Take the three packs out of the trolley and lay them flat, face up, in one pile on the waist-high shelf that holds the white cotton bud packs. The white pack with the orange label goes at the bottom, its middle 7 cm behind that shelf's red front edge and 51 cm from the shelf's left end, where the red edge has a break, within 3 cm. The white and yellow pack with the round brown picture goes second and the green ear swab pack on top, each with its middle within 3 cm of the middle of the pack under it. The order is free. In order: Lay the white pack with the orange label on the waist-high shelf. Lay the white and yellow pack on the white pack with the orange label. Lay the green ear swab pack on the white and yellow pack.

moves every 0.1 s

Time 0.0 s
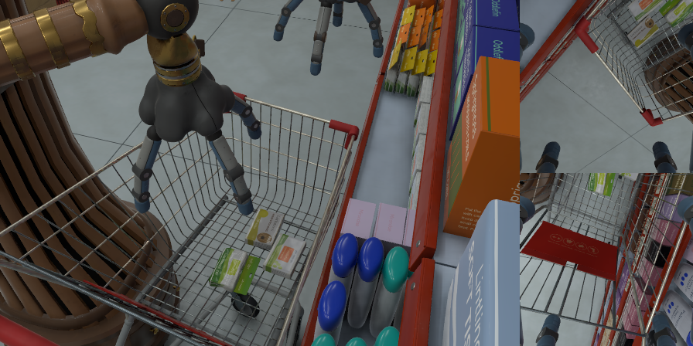C542 R477631404508599511565503424195t500390679i609500679m500609679r391500679e374567358 L537633506500600500469500405195t500610679i610500679m500390679r390500679e441597530

R499499501t500501500i498500500m500498500r502500500 L499499501
Rt500502500i495500501m500495501r507500502
Ri494500501m500494501r514500504
Rt500503500i494500501m500494501r514500504
Rt500503500i494500501m500494501r514500503
Rt500504501i494500501m500494501r514500503
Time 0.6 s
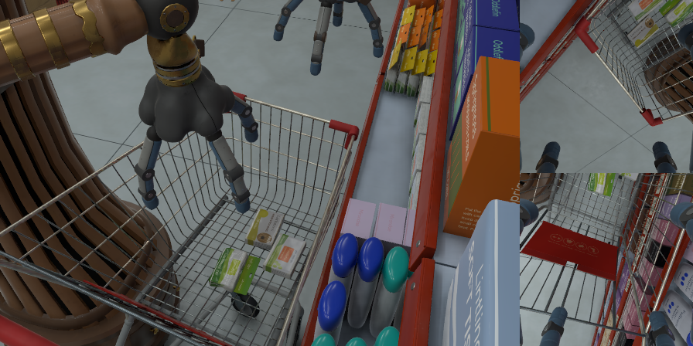C542 R477631404508599511565503424186t500395679i601500680m500601680r408500683e374567358 L537632506500600500469500405195t500610679i610500679m500390679r390500679e441597530

Rt500505501i494500501m500494501r514500502
Rt500505501i495500500m500495500r514500502
Rt500505500i496500500m500496500r514500501
Rt500505501i496500500m500496500r514500501
Rt500506500i495500500m500495500r514500500
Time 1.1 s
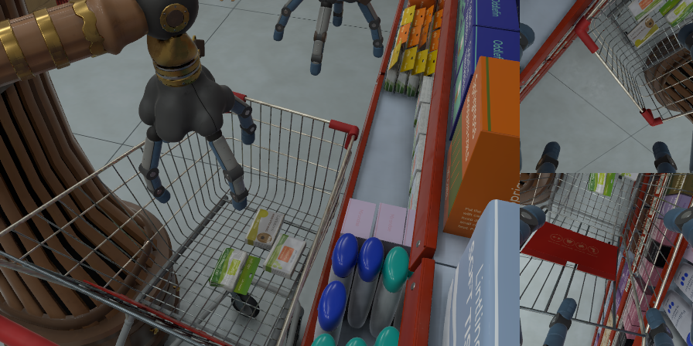C542 R477631404508599511565503424173t500402680i594500681m500594681r427500686e374567358 L537632506500600500469500405195t500610679i610500679m500390679r390500679e441597530

Rt500506501r514500500
Rt500505500i496500500m500496500r514500499
Rt500505500i496500500m500496500r514500499
Rt500505499i496500499m500496499r514500498
R499499502t500506499i496500499m500496499r513500497
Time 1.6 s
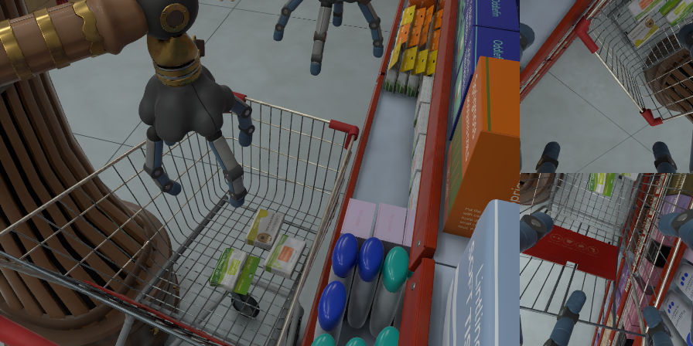C542 R477631404508599511565503424155t500412680i587500680m500587680r450500684e374567358 L537632506500600500469500405195t500610679i610500679m500390679r390500679e441597530

R499498503t500507499i496500499m500496499r513500497
Rt500508498i495500499m500495499r513500496
Rt500505499i495500499m500495499r513500496
Rr513500495
Rr512500495
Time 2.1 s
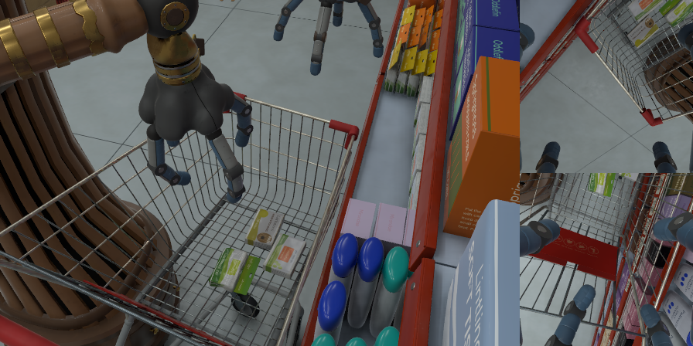C542 R477631404508599511565503424141t500420679i581500679m500581679r469500678e375567358 L537632506500600500469500405195t500610679i610500679m500390679r390500679e441597530

R500500503500501499500i499500500m500499500r512500495 L500500503
R503503510500505498500r512500494 L501500507
R507507518500510496500r512500494 L502499511
R510509524500513494500r511500493 L504499516
R512511528500515493500r511500493 L505500520
